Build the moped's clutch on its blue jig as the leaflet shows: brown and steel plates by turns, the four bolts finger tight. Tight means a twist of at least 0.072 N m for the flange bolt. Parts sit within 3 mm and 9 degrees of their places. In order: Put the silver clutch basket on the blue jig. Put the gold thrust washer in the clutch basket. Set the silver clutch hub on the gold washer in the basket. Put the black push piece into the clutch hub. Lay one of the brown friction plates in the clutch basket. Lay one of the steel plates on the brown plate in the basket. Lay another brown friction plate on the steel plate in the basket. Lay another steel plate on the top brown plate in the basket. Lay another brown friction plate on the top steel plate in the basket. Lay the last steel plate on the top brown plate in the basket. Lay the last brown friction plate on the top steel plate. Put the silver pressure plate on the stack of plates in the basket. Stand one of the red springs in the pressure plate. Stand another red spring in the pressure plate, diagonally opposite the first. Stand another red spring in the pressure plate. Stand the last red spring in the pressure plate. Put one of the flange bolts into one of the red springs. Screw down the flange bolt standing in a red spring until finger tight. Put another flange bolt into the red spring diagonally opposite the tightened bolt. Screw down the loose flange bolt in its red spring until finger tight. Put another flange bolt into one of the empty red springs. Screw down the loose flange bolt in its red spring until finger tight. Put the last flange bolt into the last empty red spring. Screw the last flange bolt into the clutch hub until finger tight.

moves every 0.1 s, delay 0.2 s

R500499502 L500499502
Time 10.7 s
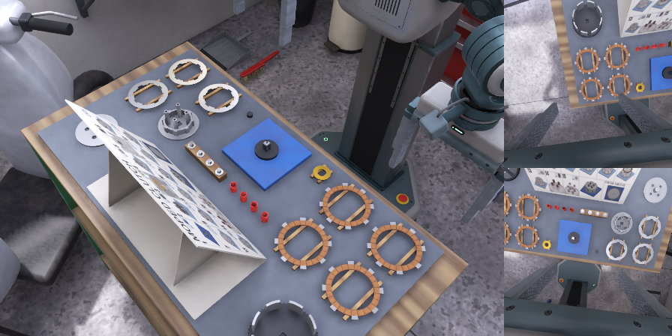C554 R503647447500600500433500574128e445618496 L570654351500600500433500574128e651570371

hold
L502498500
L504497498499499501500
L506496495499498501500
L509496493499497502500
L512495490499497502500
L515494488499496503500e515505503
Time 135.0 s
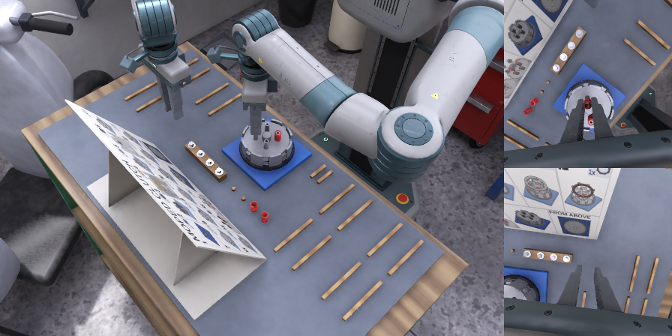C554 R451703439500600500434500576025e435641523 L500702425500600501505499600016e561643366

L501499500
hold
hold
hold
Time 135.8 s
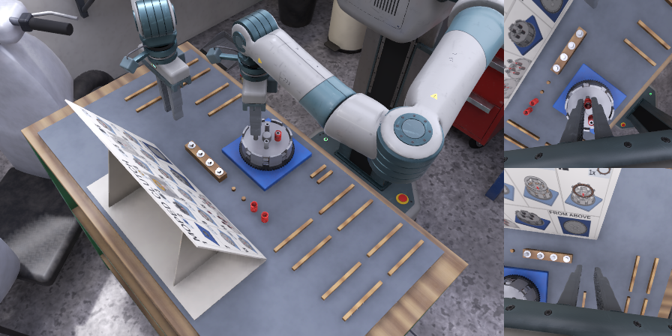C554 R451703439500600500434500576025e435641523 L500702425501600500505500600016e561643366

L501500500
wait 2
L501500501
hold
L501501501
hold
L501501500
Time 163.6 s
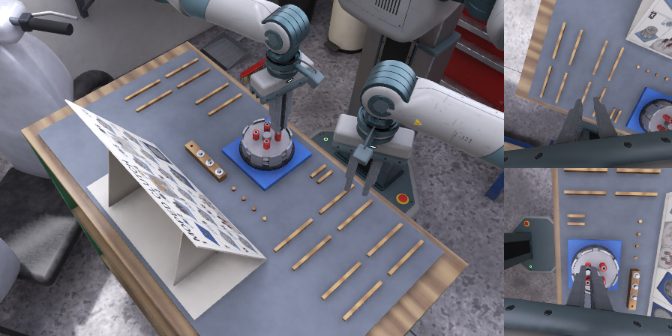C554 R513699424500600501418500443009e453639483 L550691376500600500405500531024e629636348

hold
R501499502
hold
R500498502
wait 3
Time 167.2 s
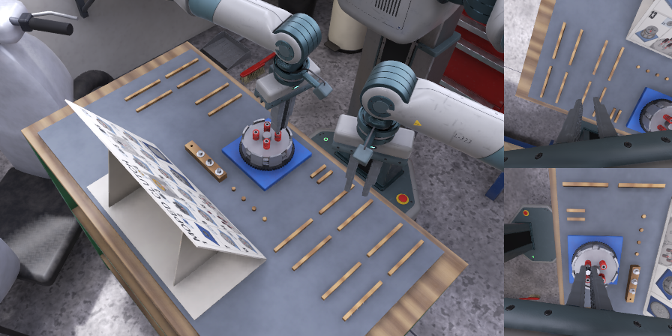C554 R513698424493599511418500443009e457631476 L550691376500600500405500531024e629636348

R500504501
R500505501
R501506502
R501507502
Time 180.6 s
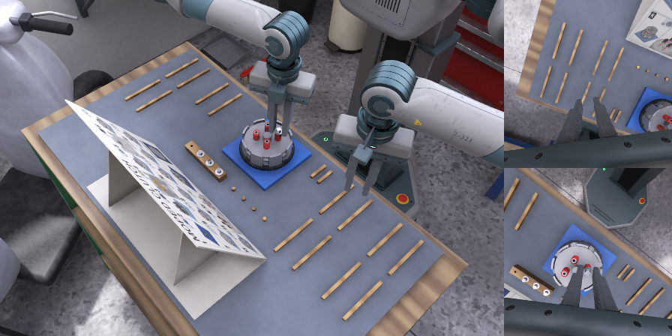C554 R514703424500600500599500486019e452638483 L550691376500600500405500531024e629635348

R500499501500426500500
R500499501500426500500
R500499501500426500500
R500499501501425500500
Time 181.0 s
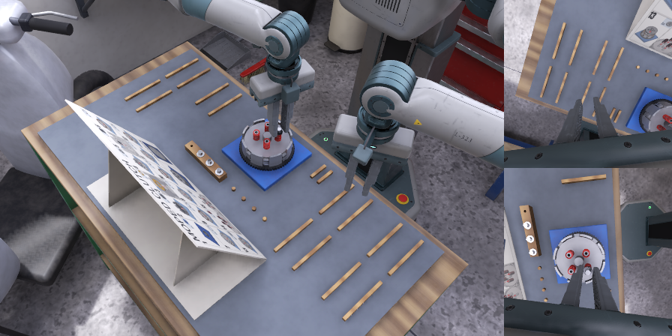C554 R514703424500600500577500563019e452636483 L550691376500600500405500531024e629635348

R500499502501425500500
R500499501500425500500e500492499
R500499502500426500500
R500499502500426500500
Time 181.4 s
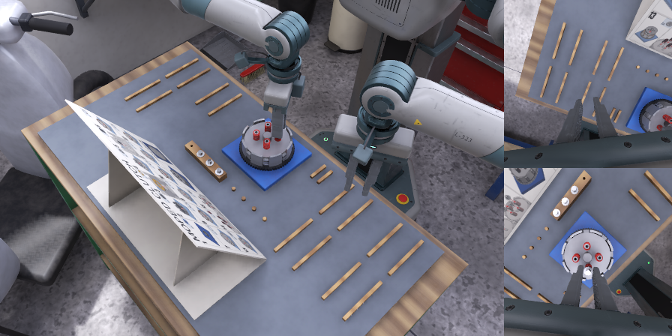C554 R514703424500600500505500600019e452634483 L550691376500600500405500531024e629635348

R500498502500426500500
R500498501500426500500
R501498501501425500500
R501499501501425500500
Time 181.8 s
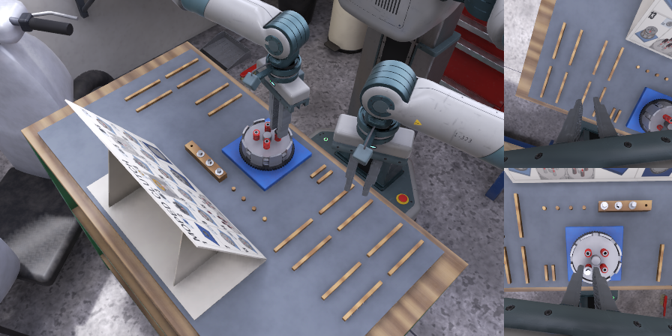C554 R514703424500600500430500571019e452632483 L550691376500600500405500531024e629636348

R501499502500427500500
R500499502500444500500
R500499502500467500480
hold
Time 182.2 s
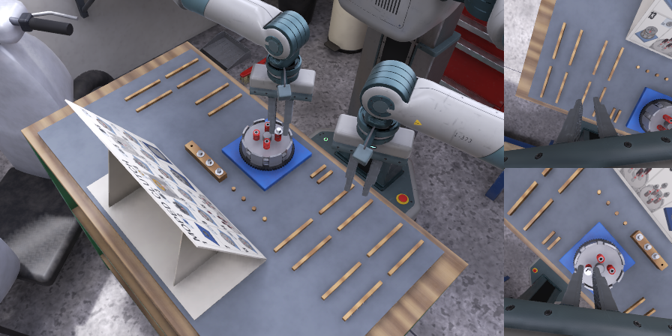C554 R514702424500600500400500500019e452632483 L550691376500600500405500531024e629636348

hold
hold
R500499502500501500500
R500499502500518500500
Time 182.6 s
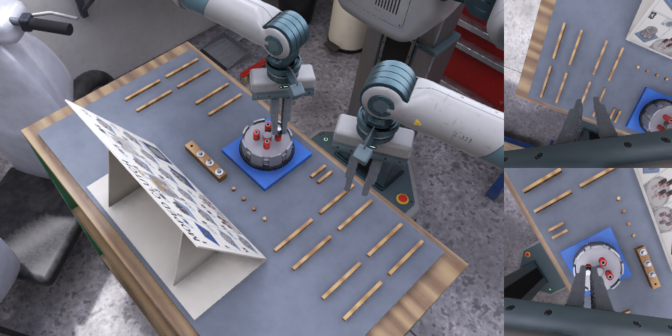C554 R514702424500600501401500488010e452632482 L550691376500600500405500531024e629636348

R500500502499541500500
R500500502500560501500e500501500
R500499502500570501500
R500499502500573500500
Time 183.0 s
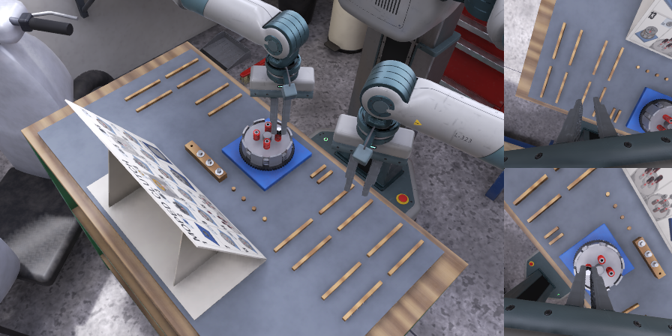C554 R514702424500600500403500522010e452632483 L550691376500600500405500531024e629636348

R500499502500574500500
R499499502500575500500
R500499502500575500500
R500499502500575500500
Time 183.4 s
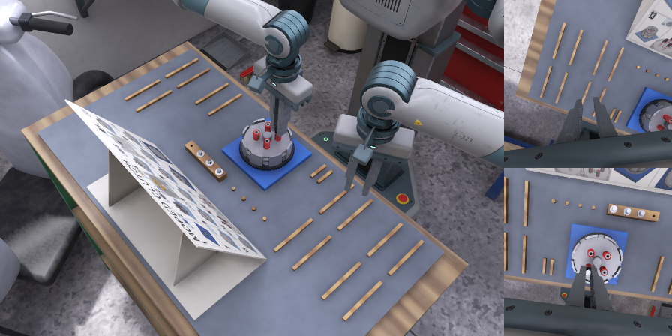C554 R514702424500600500450500586010e452633483 L550691376500600500405500531024e630635348

R500500502500574500500e501503499
R500500501500574500500
R500499501500574500500
R500499501500575500500
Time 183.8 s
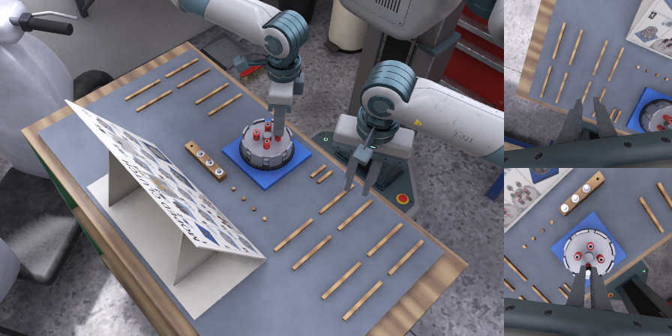C554 R514702424500600500530500595010e452634483 L550691376500600500405500531024e630635348

R500499501500575500500
R500499502500575500500
R500499502500574501500
R500499502500574501500
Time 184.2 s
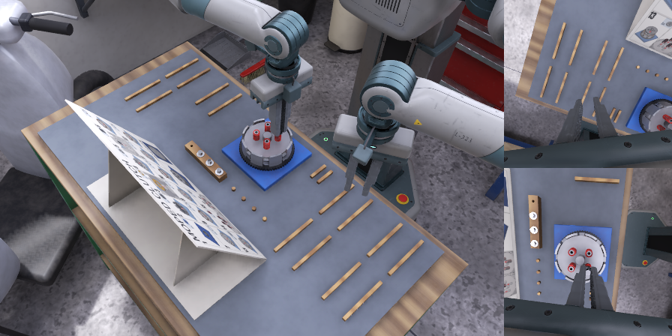C554 R513702424500600500591500542010e452636483 L550691376500600500405500531024e629635348

R500499501500574500500
R500499501500575500500
R500499501499575500500
R500499501499575501500
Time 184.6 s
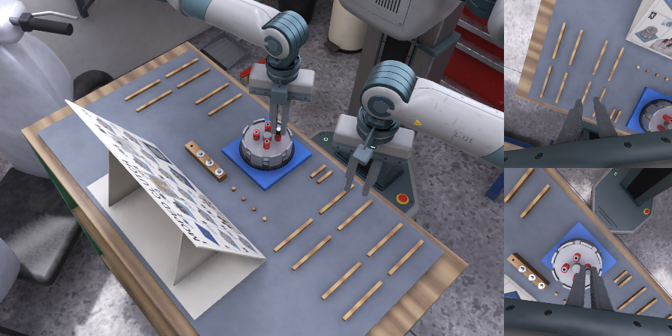C554 R513703424500600500592500462010e452638483 L550691376500600500405500531024e629635348

R500499502500574501500e501504499
R500500502500574500500
R500500502500574500500
R500500502500574500500
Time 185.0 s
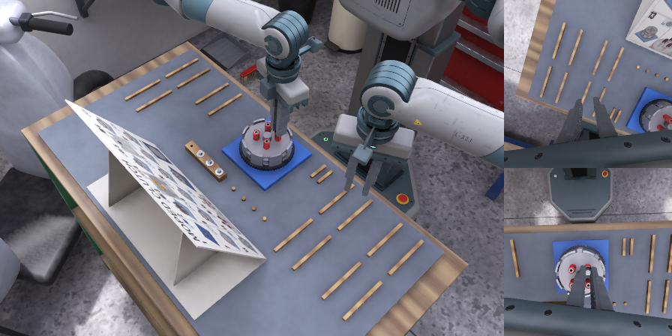C554 R513703424500600500534500406010e453640483 L550691376500600500405500531024e629635348

R500500502500560500500
R500500502500538500500
hold
hold
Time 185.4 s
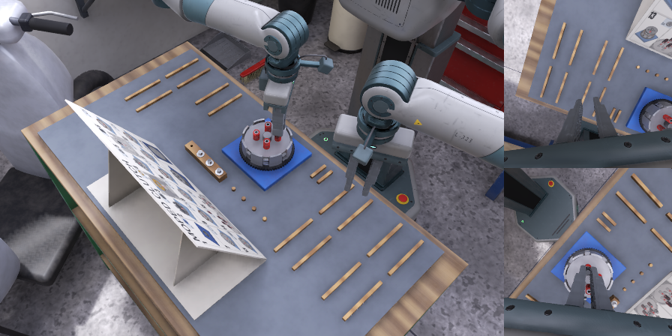C554 R513703424500600500466500406010e453642483 L550691376500600500405500531024e629635348

hold
hold
R500500502500500500515
R500500502500500500510
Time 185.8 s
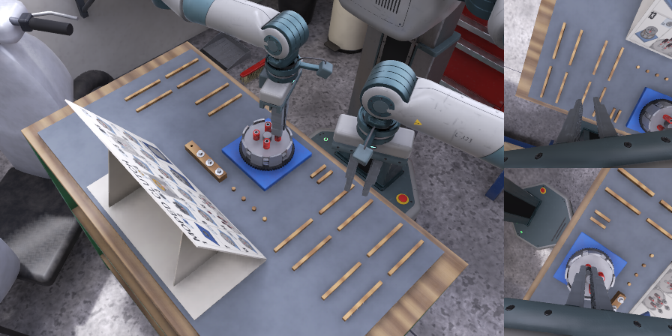C554 R513703425500600500461500408010e453642483 L550691376500600500405500531024e629635348

hold
hold
R500499501500495500500
R500499501500475500500
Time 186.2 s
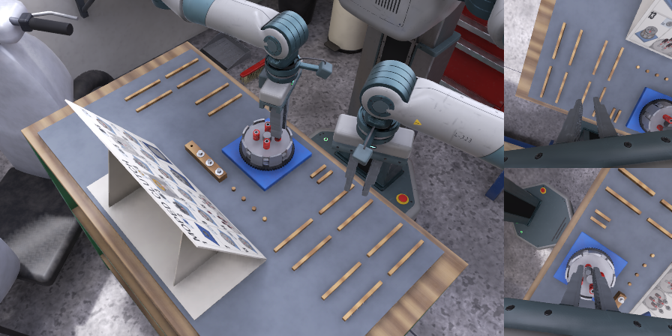C554 R513703425500600500461500408020e453643483 L550691376500600500405500531024e629635348

R500499501500453500500
R500499501500436500500
R500498501500429500500
R500499501500426500500
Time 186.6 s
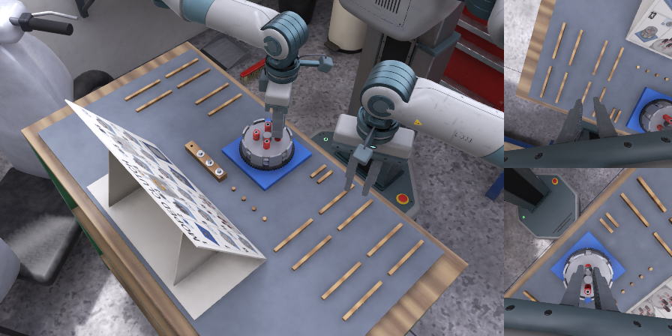C554 R513703425500600500500500400020e453641483 L550691376500600500405500531024e629635348

R500499501500426500500
R501499502500425500500
R501499502500426500500e499492500
R501499502500425500500
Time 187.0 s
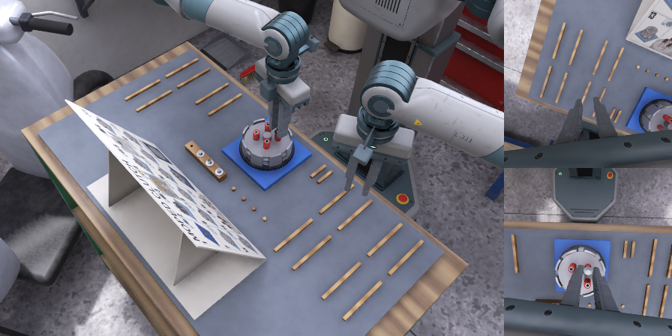C554 R513703424499600500573501432020e453639483 L550691376500600500405500531024e629635348

R500499501500426500500
R500499501500426499500
R500499501500426499500
R500499501500425500500
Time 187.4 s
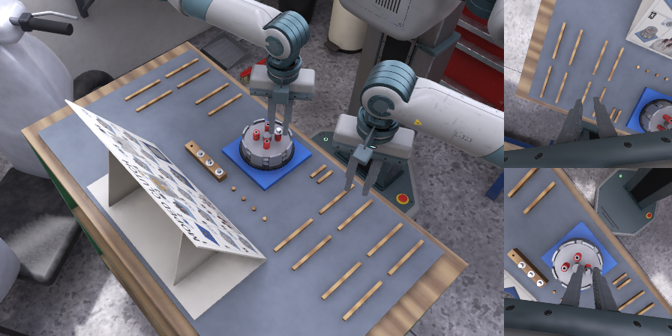C554 R513703424499600500600501508020e452637483 L550691376500600500405500531024e629635348

R500499502500425500500
R501499502500425500500
R501499502500426500500
R500500502500426500500
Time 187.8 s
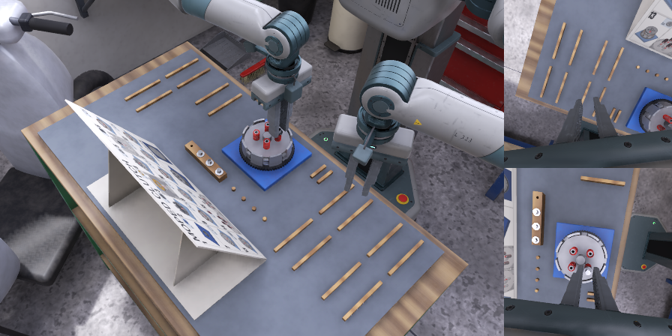C554 R514703424500600500561500579020e452635483 L550691376500600500405500531024e629635348

R500500502500426500500
R500500501501426500500
R500499501501425500500e500493499
R501499501500425500500
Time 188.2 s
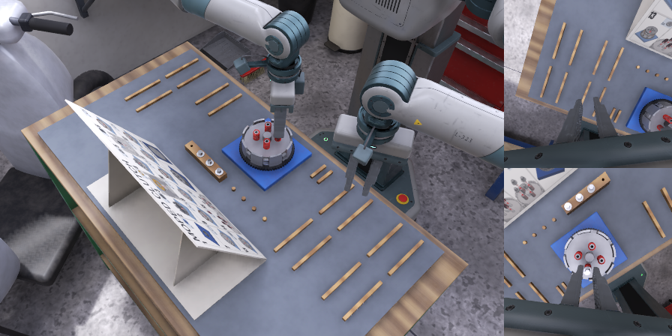C554 R514703425500600500483500598020e452634483 L550691376500600500405500531024e629635348

R500498501500425500500
R500499501500426500500
R500499501500426500500
R500499502500428500500
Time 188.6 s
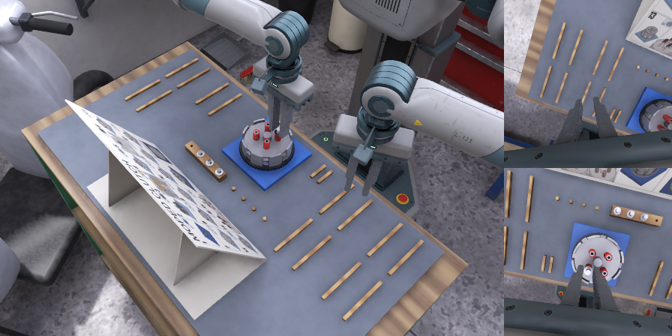C554 R514703424500600500415500553020e452632483 L550691376500600500405500531024e629635348

R500499502500446500500
R500499502500469500480
hold
R500499501
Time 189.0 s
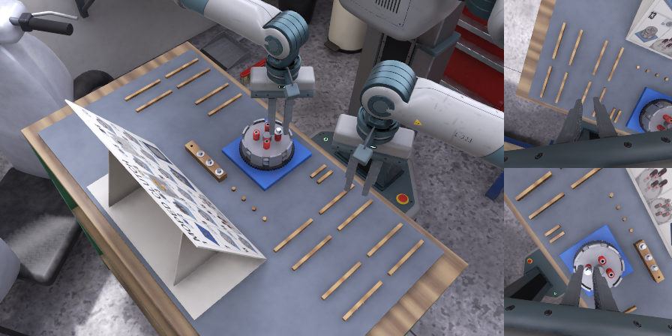C554 R514703425500600500400500491010e452631483 L550691376500600500405500531024e629635348

hold
R500499501500502500500
R500499501500521501500
R500499501500543501500
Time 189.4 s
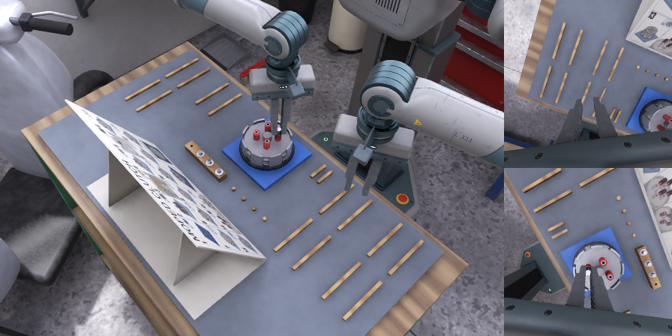C554 R514703425500600500401500488010e452631483 L550691376500600500405500531024e629635348

R500499501500562501500
R500499501500570500500
R500499502499573500500e500503501
R500499502499574500500
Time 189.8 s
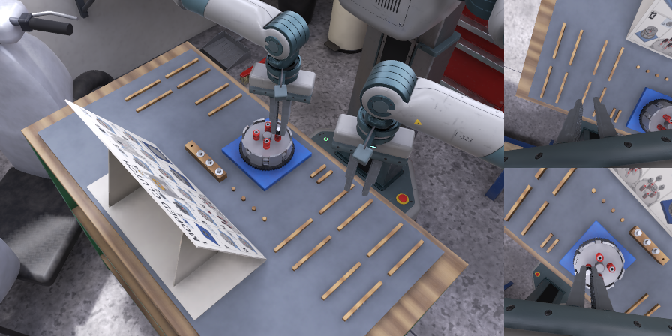C554 R514703424500600501415500552010e452632483 L550691376500600500405500531024e629635348

R500499502499574500500
R500499502500575500500
R500499502500575500500e500503499
R500499502500575500500
